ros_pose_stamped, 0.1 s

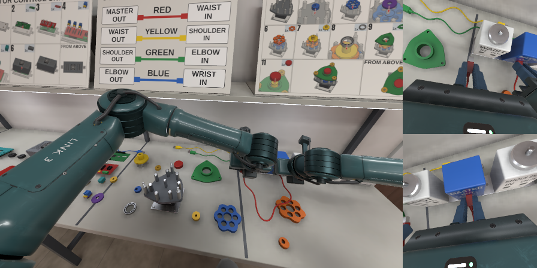R 514 -220 52, 63 1 -78, 1 -100 -1, 14. L 479 -78 77, 55 1 -84, 1 -100 0, 14. Base. Camera 116 14 436, 84 13 -53, 16 -99 0
right_pose: {position: {x: 0.5138, y: -0.2201, z: 0.0519}, orientation: {x: -0.943, y: -0.003, z: -0.333, w: 0.004}}
right_gripper: {position: 0.0138}
left_pose: {position: {x: 0.4793, y: -0.0776, z: 0.0773}, orientation: {x: -0.958, y: -0.005, z: -0.286, w: 0.002}}
left_gripper: {position: 0.0138}
base: {forward: 0.0000, left: 0.0000, turn_left: 0.000}

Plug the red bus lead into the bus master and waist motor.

right_pose: {position: {x: 0.5147, y: -0.2200, z: 0.0518}, orientation: {x: -0.941, y: -0.003, z: -0.337, w: 0.005}}
right_gripper: {position: 0.0288}
left_pose: {position: {x: 0.4801, y: -0.0775, z: 0.0769}, orientation: {x: -0.958, y: -0.005, z: -0.286, w: 0.002}}
left_gripper: {position: 0.0014}
base: {forward: 0.0001, left: 0.0002, turn_left: 0.000}
